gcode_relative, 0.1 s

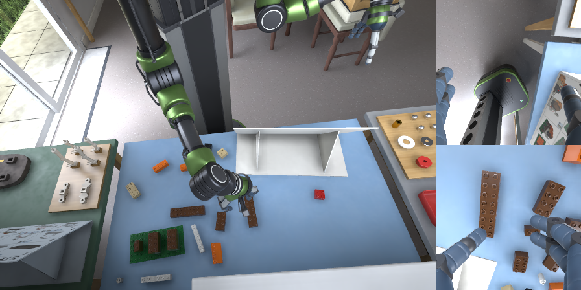R 445 -241 102, 3 -1 -100, -30 -95 0, 54, tips 0 -36 145, 12 35 147, -12 35 146. L 328 442 262, 0 0 -100, 82 -58 0, 126, tips 0 75 145, 12 -74 147, -12 -74 147. Base. Camera 634 -374 863, -46 24 -86, 60 79 -10

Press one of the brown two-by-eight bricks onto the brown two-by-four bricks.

T1 G91 G1 X2.5 Y8.0 Z-8.0 A0.0 B0.3 C-2.5 S54.1
